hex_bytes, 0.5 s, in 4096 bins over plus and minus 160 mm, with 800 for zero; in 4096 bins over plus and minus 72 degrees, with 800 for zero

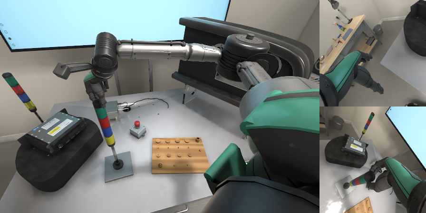R -212 300 407, 0 100 0, -72 0 69, 29, tips 15 25 125, 24 71 126, 7 67 126, -10 40 66, -21 39 59. L -506 472 58, 1 100 -1, 97 -1 -23, 96, tips 15 12 123, 21 -106 124, 4 -106 125, -13 -107 122, -28 -104 102. Base. Head -42 38. Camera 1489, 0 62 79, 100 0 0

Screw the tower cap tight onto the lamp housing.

7FF7FA7FF7FF7FD892E568319697487E16EE7A77EB7467A68017FF7C780C80D7CA800800800800800800000800800800800800800800800800800800800800800800800800800800800
